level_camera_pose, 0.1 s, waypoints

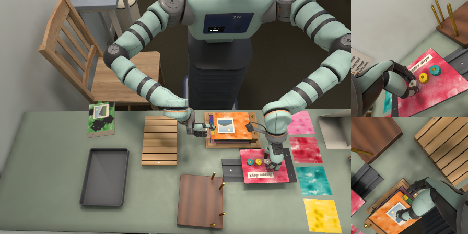R 84 787 333, 90 43 -1, -43 90 1, 51, tips 13 8 105, 20 71 106, 5 71 106. L 292 806 216, 0 100 0, -22 0 98, 16, tips 13 -24 104, 20 -52 105, 5 -53 105. Base. Camera 883, -5 89 45, 100 5 0
R521697333590543499457590501051t500500500i500500500m500500500 L573701304500600500478500598016t500500500i500500500m500500500 B500500500

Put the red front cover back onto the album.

Rt500501500i500501500m500501500 L568696312501600500478500598001t500488496i499506498m499505498
